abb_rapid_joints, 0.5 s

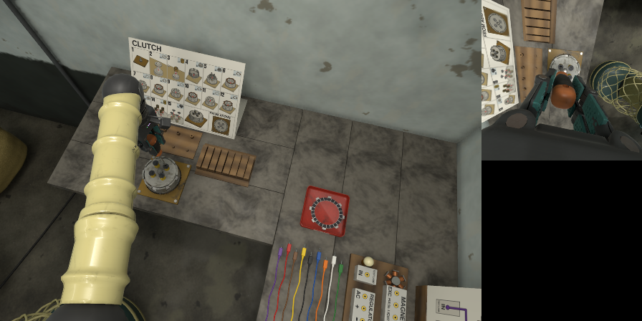R joints 140 23 39 84 -42 -78 -54, 810 -173 268, -2 -3 -100, -100 4 2, 31. Torso joints 480. Base. Camera 543 -580 1071, 37 17 -91, 41 -91 0
MoveAbsJ [140.0,23.2,39.0,83.6,-41.7,-78.5,-54.3], vmax, fine, tool0;
g_MoveTo 30.9;
Set_torso [480.1];
Set_base [0.0,0.0,0.0];

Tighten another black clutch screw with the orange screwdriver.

MoveAbsJ [142.1,19.7,32.5,83.0,-34.8,-75.8,-26.6], vmax, fine, tool0;
g_MoveTo 0.0;
Set_base [0.0,0.1,0.0];
